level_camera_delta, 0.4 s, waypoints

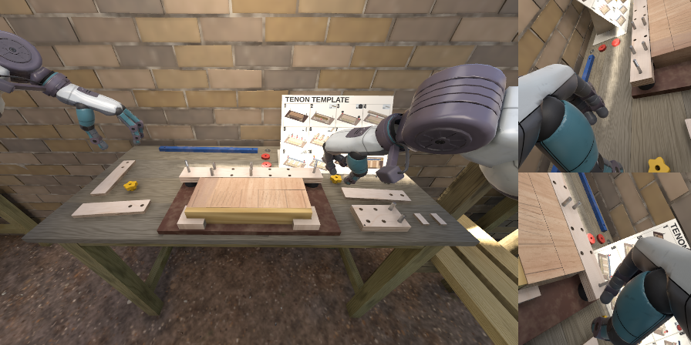R 216 278 364, 25 93 26, -57 -7 82, 10, tips 21 36 153, 23 80 155, 9 54 93. L -444 250 501, 0 100 1, -90 0 -44, 68, tips 21 -14 153, 29 -102 155, 6 -102 155. Camera 425, 0 60 80, 100 0 0

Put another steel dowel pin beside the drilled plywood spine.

R645528453500500500501t499500500i500500500m500500500 L500500500500500500501t500501500m500500500
